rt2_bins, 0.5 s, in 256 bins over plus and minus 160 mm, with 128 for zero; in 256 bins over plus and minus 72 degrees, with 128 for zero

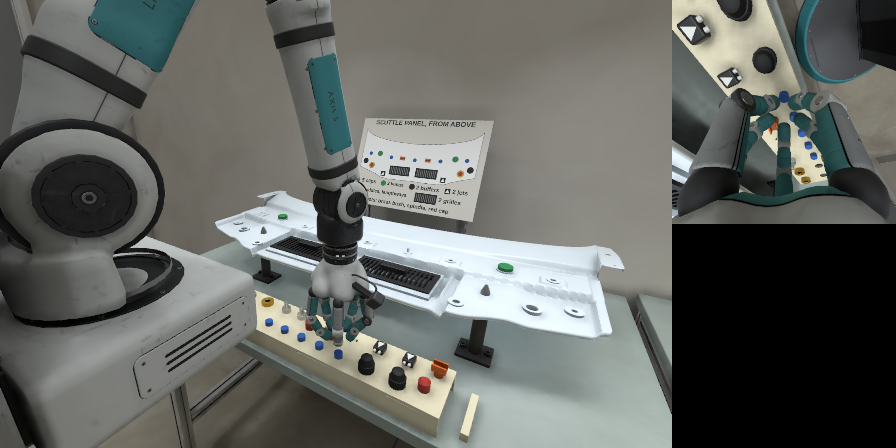R 364 -99 102, 0 0 -100, -20 98 0, 27, tips 0 -22 147, 20 -7 147, 12 17 147, -13 18 147, -20 -6 147. Base. Camera -66 -357 485, 80 50 -33, 53 -85 1

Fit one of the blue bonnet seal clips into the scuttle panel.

0 128 128 99 128 128 128 211 128 128 128 128 128 128 128 128 128 128 128 128 128 128 128 128 128 128
